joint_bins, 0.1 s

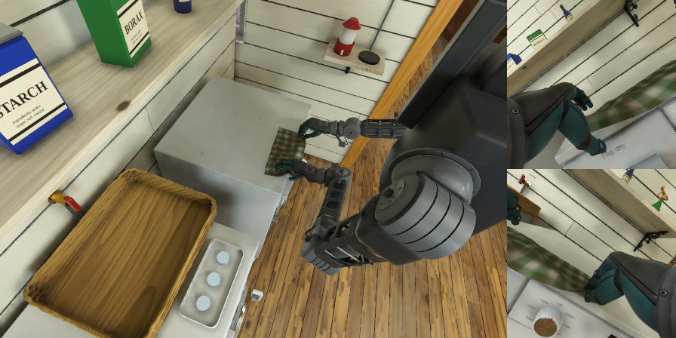R joints -39 32 -2 110 36 -1 -10, 382 -300 21, 49 12 -86, 84 19 51, 0, tips 13 36 126, 22 51 126, 4 51 126, -13 47 121. L joints 11 2 -86 78 -63 -93 104, 344 -76 13, 60 14 -79, -77 -18 -62, 74, tips 15 -4 125, 21 -91 125, 4 -94 125, -12 -90 122. Torso joints 503. Base. Camera 188 552 860, 26 -53 -80, -83 -54 9

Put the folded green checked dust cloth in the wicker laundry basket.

128 128 128 128 128 128 128 0 128 128 128 128 128 128 128 128 128 128 128 128 128 128 128 128 128 128 128 188 128 128 128 128 128 128 128 128 128 128 128 128 128 128 128 128
